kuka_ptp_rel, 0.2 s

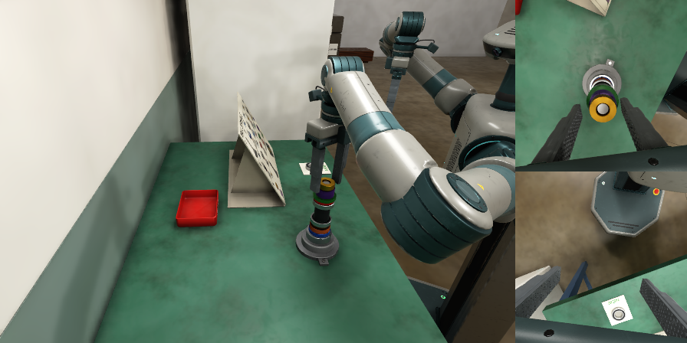R joints 118 38 -68 130 -47 103 -78, 339 -156 273, 0 0 -100, 0 100 0, 128. L joints 123 66 -93 123 116 -105 -151, 432 356 213, 0 0 -100, -51 -86 0, 62. Torso joints 605. Base. Camera 321 998 616, 36 -78 -51, -90 -43 1

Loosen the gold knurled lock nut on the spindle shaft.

R: PTP_REL {A1 -0.01, A2 -0.07, A3 -0.03, A4 -0.05, A5 -0.03, A6 0.01, A7 0.01}
L: PTP_REL {A1 -0.10, A2 0.06, A3 0.02, A4 -0.13, A5 -0.03, A6 -0.02, A7 -0.17}
L: GRIP(22.4)
